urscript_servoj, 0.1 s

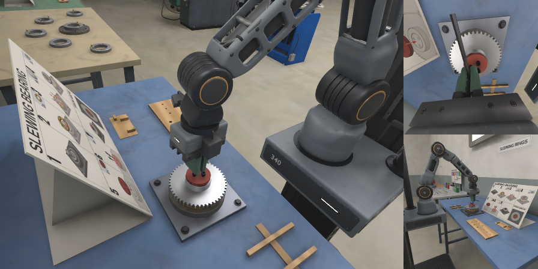R joints 10 16 118 0 46 76, 443 -67 117, 1 0 -100, -100 -8 -1, 5. Torso joints 505. Base. Camera 652 214 482, -47 -61 -63, -83 55 8
servoj([0.1734, 0.2731, 2.0574, 0.0002, 0.8056, 1.3198])
rq_move(243)
set_torso([0.505])
set_base([0.000, 0.000, 0.0000])

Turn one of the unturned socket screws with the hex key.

servoj([0.1742, 0.2734, 2.0572, 0.0027, 0.8059, 0.9510])
rq_move(254)
